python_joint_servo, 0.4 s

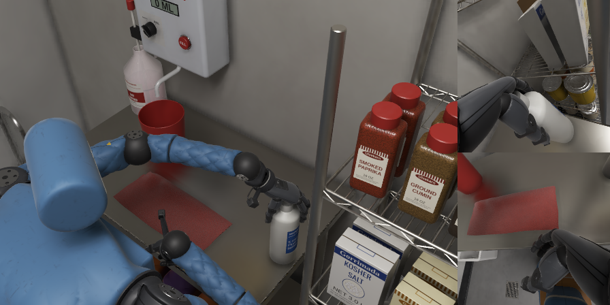R joints 39 24 -74 131 -144 82 -52, 261 67 976, -36 74 -57, 73 -15 -66, 56, tips 17 11 124, 27 83 125, 6 83 125, -16 83 121. L joints 88 -12 -88 60 66 -58 32, 531 -204 1079, 0 -1 -100, -71 71 0, 74, tips 16 2 125, 27 -89 125, 6 -90 125, -16 -82 121. Torso joints 453. Camera -200 -662 2116, 55 49 -68, 64 -77 -4
right.servo_j([0.689, 0.415, -1.298, 2.288, -2.513, 1.428, -0.901])
right.gripper.move(0.056)
right.move_thumb(0.017, 0.011, 0.124)
right.move_index(0.027, 0.083, 0.125)
right.move_middle(0.006, 0.083, 0.125)
right.move_ring(-0.016, 0.083, 0.121)
left.servo_j([1.532, -0.204, -1.530, 1.049, 1.151, -1.007, 0.559])
left.gripper.move(0.074)
left.move_thumb(0.016, 0.002, 0.125)
left.move_index(0.027, -0.089, 0.125)
left.move_middle(0.006, -0.090, 0.125)
left.move_ring(-0.016, -0.082, 0.121)
torso.move(0.453)

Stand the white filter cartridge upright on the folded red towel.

right.servo_j([0.689, 0.414, -1.299, 2.290, -2.515, 1.430, -0.900])
left.servo_j([1.551, -0.198, -1.514, 1.063, 1.163, -1.031, 0.557])
left.gripper.move(0.060)
left.move_thumb(0.018, -0.024, 0.127)
left.move_index(0.025, -0.065, 0.123)
left.move_middle(0.006, -0.074, 0.123)
left.move_ring(-0.016, -0.081, 0.121)
